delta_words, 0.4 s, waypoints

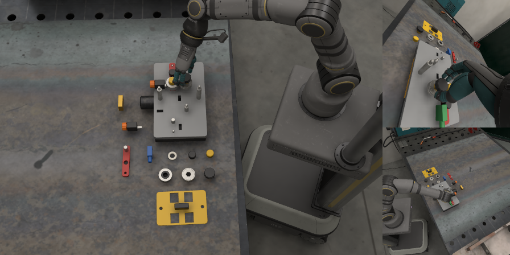R -8 1112 687, 1 100 0, -53 1 -85, 36, tips 12 15 104, 21 63 106, 5 64 106. Base. Camera 1215, 1 91 42, 100 -1 0

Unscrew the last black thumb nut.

R right 1 cw 47 open 1t500500500i500499500m500500500 B500500500
